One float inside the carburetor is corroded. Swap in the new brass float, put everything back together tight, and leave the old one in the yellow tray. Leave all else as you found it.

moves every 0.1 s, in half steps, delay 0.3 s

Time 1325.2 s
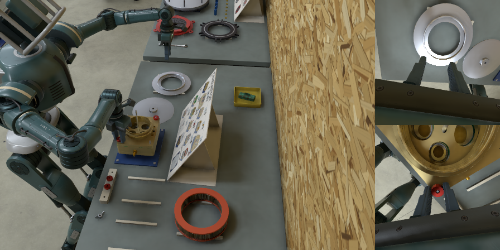C543 R428775519502600501585499447023e412713447 L474768652501599486490486401044e399725675

R498502498500598502500
R498502500500602502500
R498502500500604502500e500498502
R498502500500604500500 Le502506500
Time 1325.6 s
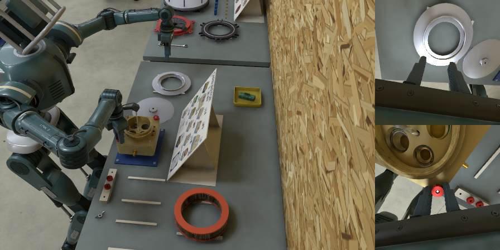C543 R428775519502600500550499413023e412713446 L474768652501599486490486401044e399724675

R496502500500604500500e500500500
R496502500500604502500
R496500502500604502500
R498500502500602500500
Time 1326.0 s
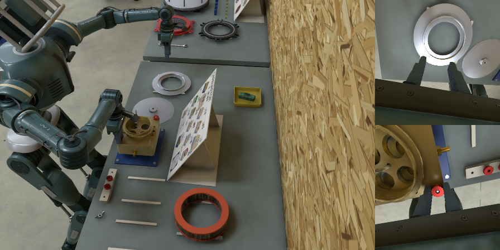C543 R428775519501600498475499403023e412713447 L474767652501599486490486401044e399724675

R498500502502602500500
R498502502502604500500e500500498
R498502502500604500500 Le502506500
R498502502500602500500
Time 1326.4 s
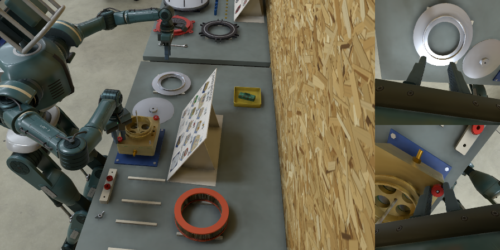C543 R428775520500600498414499449023e412714447 L474768652501599486490486401044e399724675

R498502502502604500500
R500502502502604500500
R500502502500602500500
R500502502500602500500
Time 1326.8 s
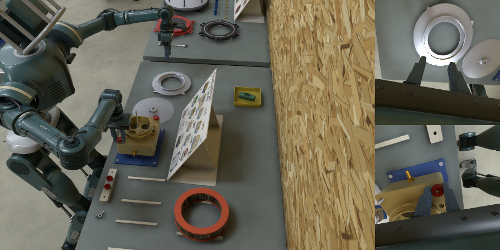C543 R429775520499600499403499525023e412713446 L474767652501599486490486401044e399725675

R500500502500604500500
R502500502502604500500
R502500502500602500500e500500500
R502500500500604500500 Le502500500
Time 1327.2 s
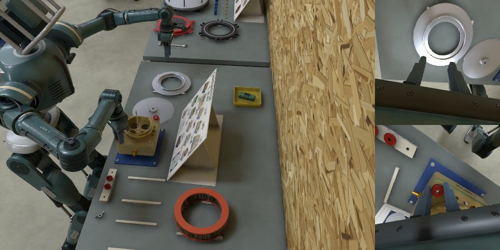C543 R429775520498600500449499586023e411715446 L474768652501599486490486401044e399725675

R502500500500604500500e500502500
R502500500500602500500
R502500500500600498500
R502500500500592498500 L500500500
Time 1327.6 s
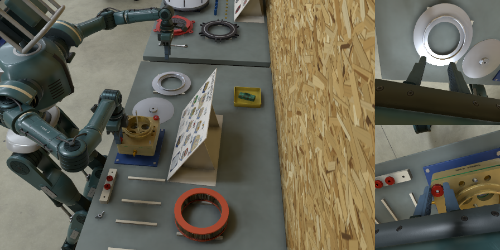C543 R429776519499600501526499597023e411716446 L474768652501599486490486401044e399724675

R502500500500580500500e500500500
R502500500500556500500
R500500500500534500515
R500500498500516500509
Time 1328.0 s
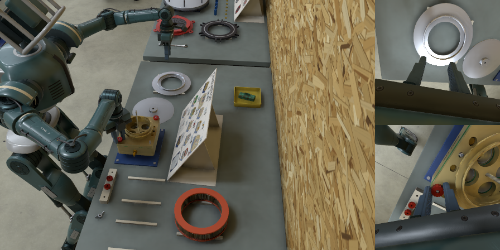C543 R429776519501600501585499553023e411717446 L474768652501599486490486401044e399725675

hold
R500500500
hold
hold
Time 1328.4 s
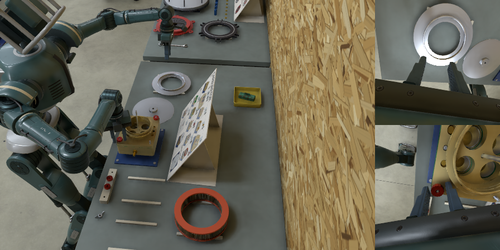C543 R429776518501600501597499526034e411717446 L474768652501599486490486401044e399724675

hold
R500500500500498500500
R500502502500490500500
R500502502500476500500
R500500500500452500500
R500500500500432500500
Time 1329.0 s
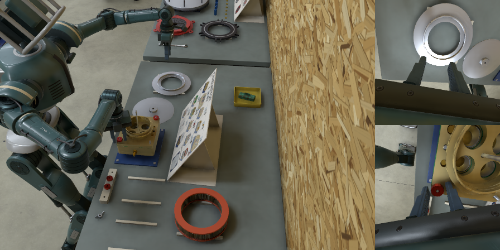C543 R429776518501600501596499526032e411717446 L474768652501599486490486401044e399724675

R500500500500414500500
R500500500500402500500
R500500498500398500500
R500500498500398500500e500488498
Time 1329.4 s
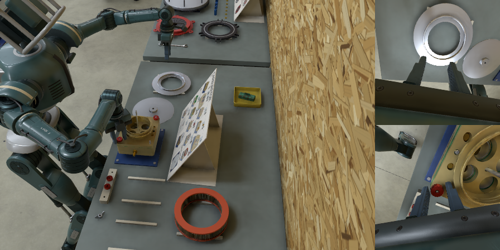C543 R429776519500600502582499557032e411717446 L474768652501599486490486401044e399724675

R500498500500398500500
R500498502500398500500
R500500500500398500500
R500500500500398500500
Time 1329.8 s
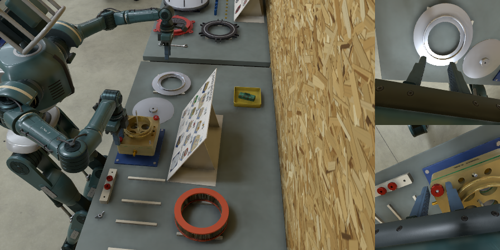C543 R430776519499600501520499598032e411716446 L474768652501599486490486401044e399725675

R500500500502398500500
R500500500500398500500e500490498
R500500500500398500500
R500500500500398500500
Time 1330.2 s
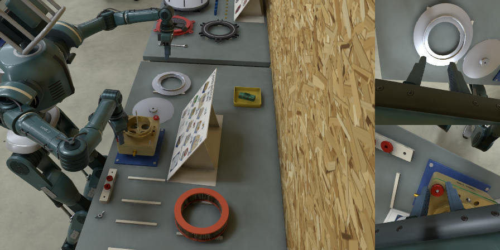C543 R429776520498600500445499583032e412715446 L474768652501599486490486401044e399725675

R500502498500398500500
R500500498500398500500
R500500500500398500500
R500500500500398500500e502490502
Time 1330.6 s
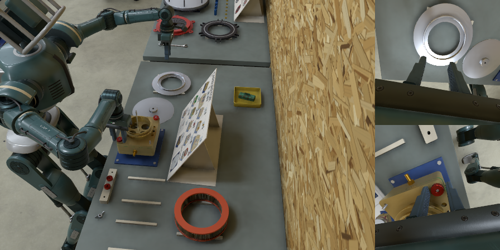C543 R429776520499600499402499520032e412714446 L474768652501599486490486401044e399724675

R500500500500398500500
R500500502500396500500
R500500500500398500500
R500500500500398500500
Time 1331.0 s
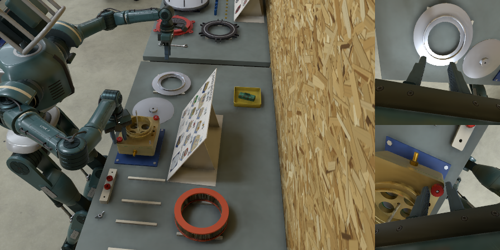C543 R428776520500600498416499445032e412713446 L474768652501599486490486401044e399725675

R500500500500398500500e502492502
R500500500500398500500
R500500500500398500500
R500502500498398500500
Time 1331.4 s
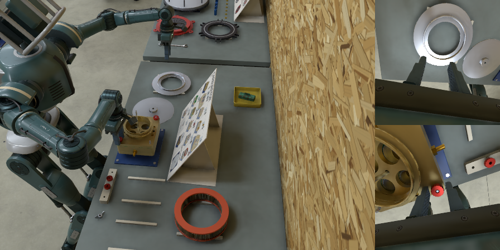C543 R428776520501600499480499402032e412713446 L474768652501599486490486401044e399725675

R500500500498408500500
R500500500500422500500
R500500500500444500500
R500500500500468500500
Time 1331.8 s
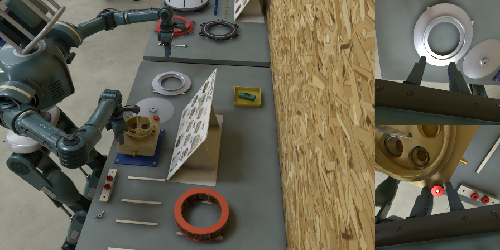C543 R428776519502600500555499417032e412712447 L474768652501599486490486401044e399724675

R500498500500484500500
hold
hold
R500500500500502500468
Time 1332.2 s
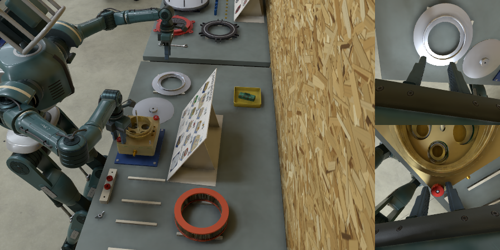C543 R428776519502600500586499448032e412712447 L474768652501599486490486401044e399724675

hold
R500500500500500500500
hold
R500500500500502500500
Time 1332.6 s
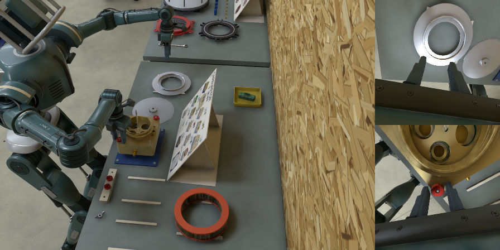C543 R428776519502600500587499450027e412711447 L474768652501599486490486401044e399724675

R500500500500510500500
R500502500500524500500
R500500500500546500500e500496500
R500500500500568500500
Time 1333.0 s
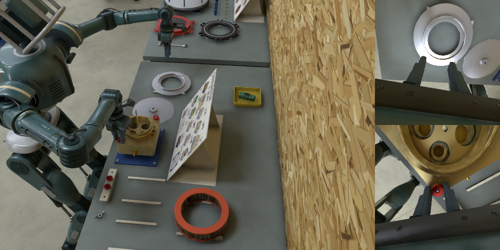C543 R428776519502600500586499449023e412711447 L474768652501599486490486401044e399724675

R500500500500586500500
R500500500500598500500
R500500500500602500500e500500500
R500500500500602500500
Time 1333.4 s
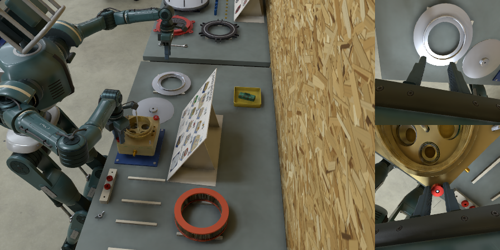C543 R428776519502600499558499418023e412712447 L474768652501599486490486401044e399724675

R500500500500602500500
R500500500500602500500
R500500500500602500500
R498500500500604500500e500498500
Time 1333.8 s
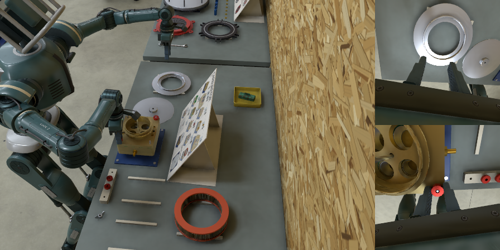C543 R428776519501600499494499400023e412712447 L474768652501599486490486401044e399724675

R498500500500604500500
R498500500500602500500
R500500500500602500500
R500500500500602500500
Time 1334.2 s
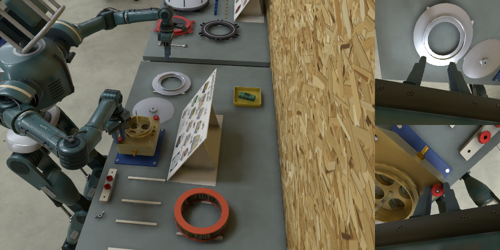C543 R428776520500600498425499434023e412713446 L474768652501599486490486401044e399724675

R500500500500602500500
R500500500500602500500e500498500
R500500500500602500500
R500500500500602500500
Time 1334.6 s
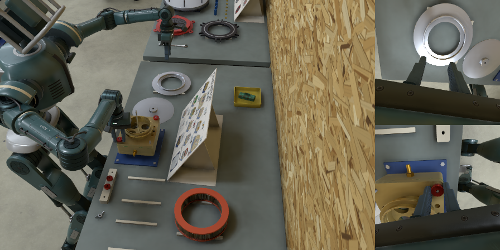C543 R429776520499600499400499506023e411714446 L474768652501599486490486401044e399724675

R500500500500604500500
R500500500500604500500
R500500500500602500500
R500500500500602500500e500500502
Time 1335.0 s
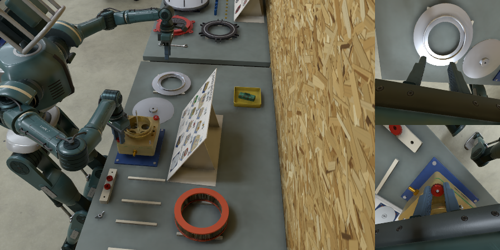C543 R429776520498600500434499575023e411715446 L474768652501599486490486401044e399724675

R500500500500604500500
R500500500500602500500
R500500500500602500500
R500500500500602500500e502502500
